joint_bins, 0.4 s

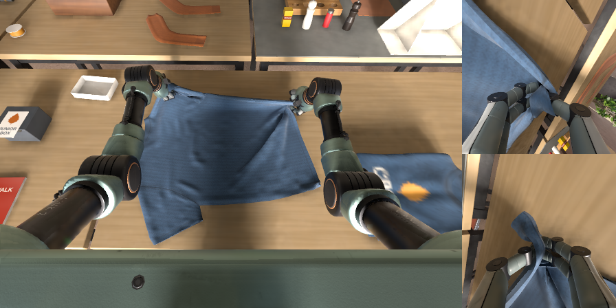R joints 34 4 60 11 -60 147, 722 -249 821, 55 9 -83, -71 -47 -52, 0, tips 0 -6 143, 12 8 144, -12 8 145. L joints 40 2 53 7 -53 -168, 769 245 856, 64 -6 -77, 75 27 60, 0, tips 0 5 142, 12 -8 145, -12 -7 145. Torso joints 726. Base. Head 0 60. Camera 122 0 1470, 49 0 -87, 0 -100 0

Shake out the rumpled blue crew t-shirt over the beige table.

128 128 128 128 128 128 32 128 108 136 128 142 133 128 143 134 128 128 128 128 128 128 0 128 128 128 128 128 128 128 128 128 128 128 128 128 128 128
